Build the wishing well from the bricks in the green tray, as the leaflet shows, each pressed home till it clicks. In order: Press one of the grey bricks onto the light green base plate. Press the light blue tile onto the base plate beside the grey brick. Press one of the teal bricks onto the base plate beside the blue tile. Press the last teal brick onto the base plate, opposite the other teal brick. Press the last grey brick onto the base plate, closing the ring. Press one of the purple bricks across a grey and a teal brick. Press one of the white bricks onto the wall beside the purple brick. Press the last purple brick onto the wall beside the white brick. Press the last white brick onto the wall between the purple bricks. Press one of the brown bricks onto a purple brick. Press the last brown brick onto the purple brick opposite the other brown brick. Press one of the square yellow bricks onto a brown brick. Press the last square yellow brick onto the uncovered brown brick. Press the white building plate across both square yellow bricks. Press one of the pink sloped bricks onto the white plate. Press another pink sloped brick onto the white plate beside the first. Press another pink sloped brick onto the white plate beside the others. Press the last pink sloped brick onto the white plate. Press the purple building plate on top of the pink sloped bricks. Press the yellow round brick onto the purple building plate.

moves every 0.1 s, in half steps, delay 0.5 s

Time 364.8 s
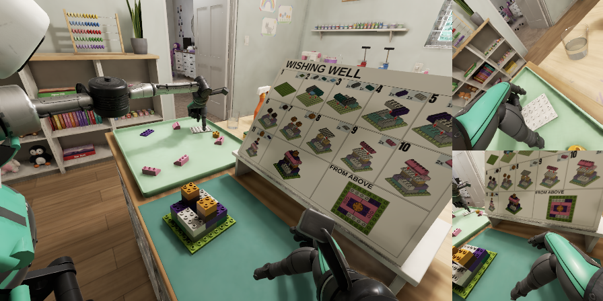C528 R529581303451572549571500570096t515488623i521606624m504606625r487607622l472604602e492533191 L474588471500600500536500407070t515511623i515395624m506457575r490460566l478461560e421538388

Lt500485501i500514501m500500498r500500498l501500498
Lt500496500i500503500m501500500r500500501l501500500
Lt500488500i500510500m500500498r500500499l500500498
Lt500506499i500494499m500500501r500500501l500500501
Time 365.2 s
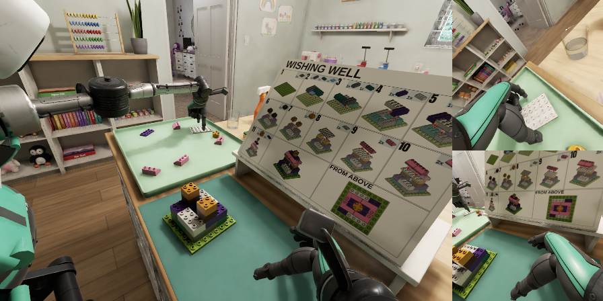C528 R529581303451572549571500570096t515488623i521606624m504606625r487607622l472604602e492533191 L474588471500600500536500407054t515501624i515407625m506457574r490460566l478461560e421538388

hold
hold
Lt500503500
hold
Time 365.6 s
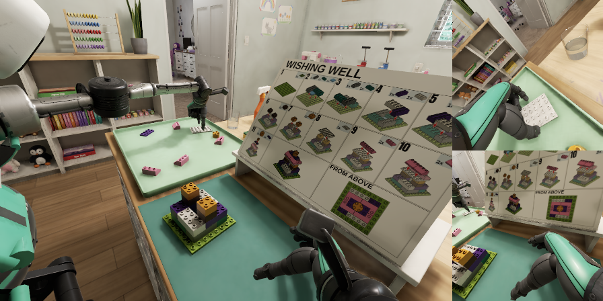C528 R529581303451572549571500570096t515488623i521606624m504606625r487607622l472604602e492533191 L474588471500600500536500407041t515491625i515415626m506457574r490460566l479461559e421538388

hold
Li500499500
Lt500503500i502495500m500499509
Lt500509500i505490500m499489532
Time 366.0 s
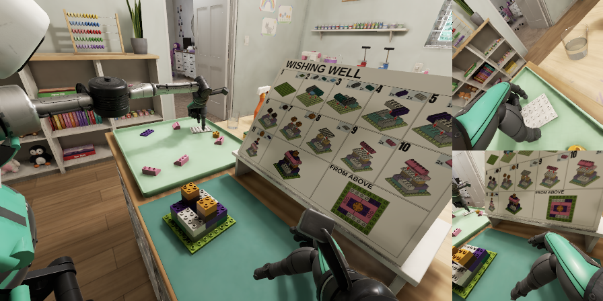C528 R529581303451572549571500570096t515488623i521606624m504606625r487607622l472604602e492533191 L474588471500600500536500407048t515497625i515410625m506457574r490460566l479461560e421538388

Lt500513499i506487499m499460547
Lt500512498i506492499m500447540
Li504494499m501450519
Lm501471503
Lm501487500
Lm501495500
L500500500t500490502i500507501m500505500
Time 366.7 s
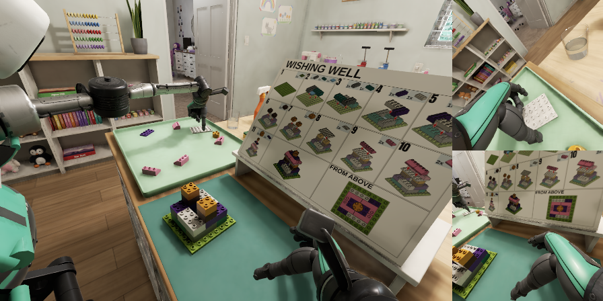C528 R529581303451572549571500570096t515488623i521606624m504606625r487607622l472604602e492533191 L474588471500600500536500407075t515507624i521398625m505435616r490460566l479461560e421538388

L500502500t500489502i500513501m500511500
L500504497i500514501m500511500
L499506498t500494500i500504500m500510500
L500508500501500502500t500496500i500503500m500504500
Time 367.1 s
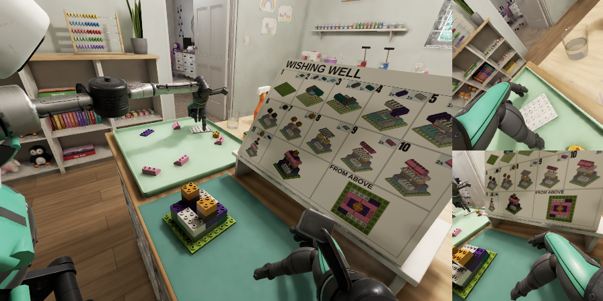C528 R529581303451572549571500570096t515488623i521606624m504606625r487607622l472604602e492533191 L474588471500600500536500407096t515512623i524394624m506395626r490460566l479461560e421538388

L500510500t500496500m500503500
L502510499t500495501i500504500m500502500l500500499
L498508501t499500500i501500500m500501500l500499500
L500508500t500497500i500501500m500502500l500500499
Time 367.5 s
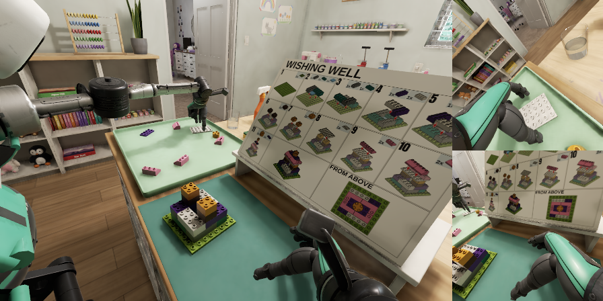C528 R529581303451572549571500570096t515488623i521606624m504606625r487607622l472604602e492533191 L474589471500600500536500407080t515502625i524408626m506405626r490460566l479461560e420538389

L500506500t500490500i500504500m500505499r500500498l500500498
L499506498t500502500i499500500m500500499r500500499l501500500
Lt500503500i500499500m500498500r500500501l500500501
Lr500500501
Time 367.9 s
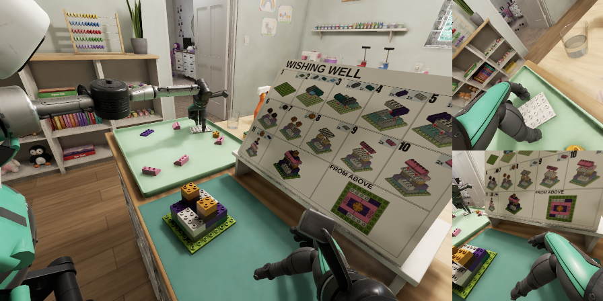C528 R529582303451572549571500570096t515488623i521606624m504606625r487607622l472604602e492533191 L474591471499600501536501407073t515497625i523410626m506409626r490460566l479461560e421539387

Lr500500501
hold
hold
L500500500
